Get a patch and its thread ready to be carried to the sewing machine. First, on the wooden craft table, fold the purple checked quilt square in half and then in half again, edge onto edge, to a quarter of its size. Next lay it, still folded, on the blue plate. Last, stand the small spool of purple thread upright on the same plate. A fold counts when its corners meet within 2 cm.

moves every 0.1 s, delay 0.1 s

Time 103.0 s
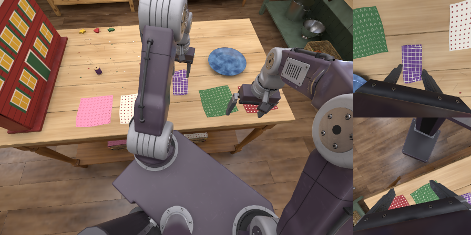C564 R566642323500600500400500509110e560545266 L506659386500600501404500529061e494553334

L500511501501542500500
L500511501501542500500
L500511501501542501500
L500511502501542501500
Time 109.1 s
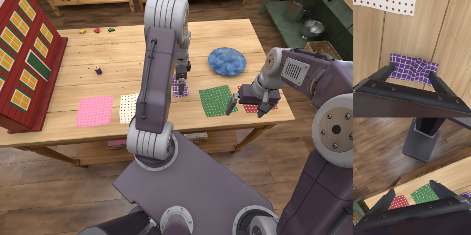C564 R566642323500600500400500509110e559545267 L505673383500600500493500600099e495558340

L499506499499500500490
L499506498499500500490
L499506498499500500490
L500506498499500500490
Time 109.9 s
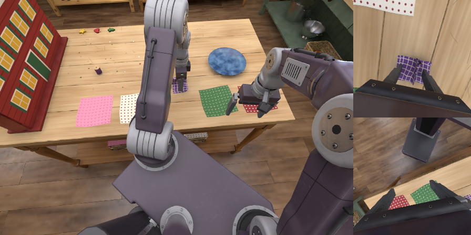C564 R566642323500600500400500509110e560545267 L505673383501600500493500600062e495558340

hold
hold
hold
L500506498499500500488
L499506498499500500490
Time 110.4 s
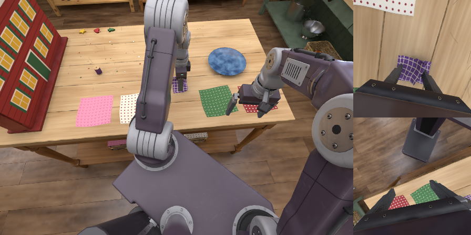C564 R566642323500600500400500509110e559545267 L505673383501600500493500600049e495558340

L500506498499500500490
L500506498499500500490
L500506498499500500490
L499506498499500500490
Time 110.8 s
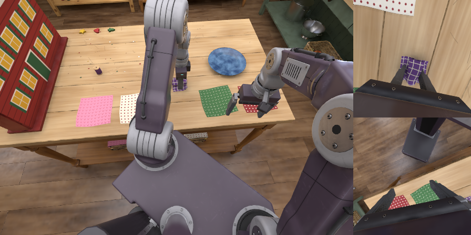C564 R566642323500600500400500509110e559545266 L505673383501600500493500600039e495558340

L499502498500500500490
L500499498500500500490
L500498498500500500490
L500497499501500500490
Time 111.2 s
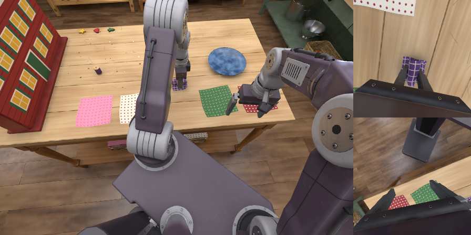C564 R566642323500600500400500509110e559545266 L505672382501600500492500600030e495558339

L501497499501500500490
L501497498501500500490
L500497499500500500490
L500496499500500500490
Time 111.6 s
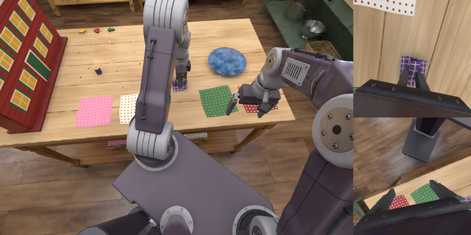C564 R566642322500600500400500509110e559545266 L505672382501600501492499600020e495557338

L500490499500500500492
L500483499
L500477498
L500475498
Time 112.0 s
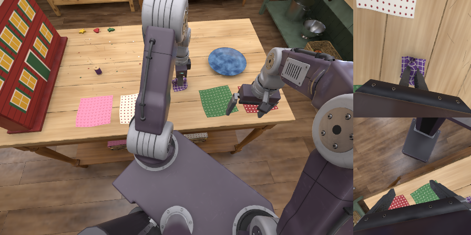C564 R566642322500600500400500509110e559545266 L505667382501600501492499600014e495554335

L500483499
hold
L500499499
hold
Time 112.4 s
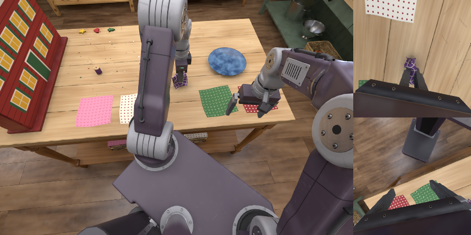C564 R566642323500600500400500509110e560545266 L505661382501600501492499600014e494552334

hold
hold
hold
L500506499
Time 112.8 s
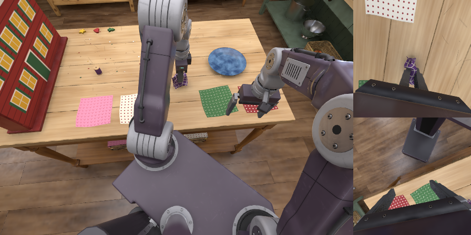C564 R566642323500600500400500509110e559545266 L505661382501600501492499600014e494552333

L500513500
L500514502
L500511503
L500509499
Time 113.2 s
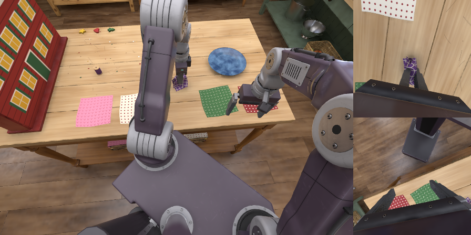C564 R566642323500600500400500509110e559545266 L505666383501600501492500600014e495555337

L500507496
L501507493
L501507492500500500510
L501506494500500500504
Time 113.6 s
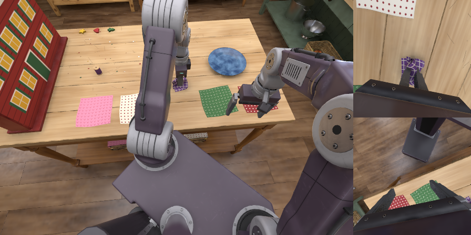C564 R566642322500600500400500509110e559545266 L505670382501600501492499600014e495556337

L500505496500500500503
L500504498499500500500
L500503498499500500505
L500504499
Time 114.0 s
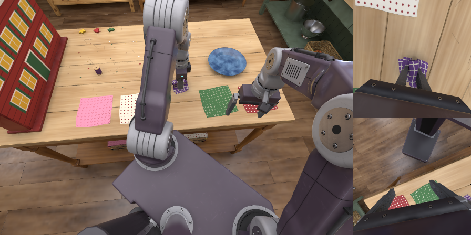C564 R566642323500600500400500509110e559545266 L505672380501600500492500600028e495557338

L500506499
hold
hold
hold
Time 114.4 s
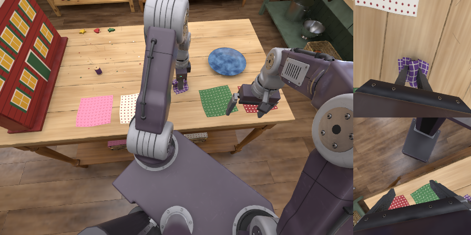C564 R566642323500600500400500509110e559545267 L505673381500600500492500600028e496558339

L500500500
hold
hold
hold
L500499499500500500500
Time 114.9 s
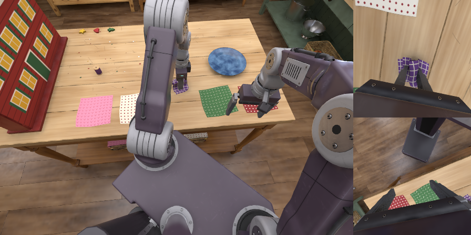C564 R566642323500600500400500509110e559545266 L505672381501600499492501600028e495557339

hold
hold
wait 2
L500499499
hold
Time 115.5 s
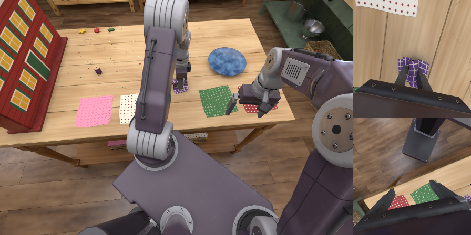C564 R566642323500600500400500509110e559545266 L505672380500600499492501600028e495557339

hold
hold
L500503498500500500514
L500506498499500500528
L500506498
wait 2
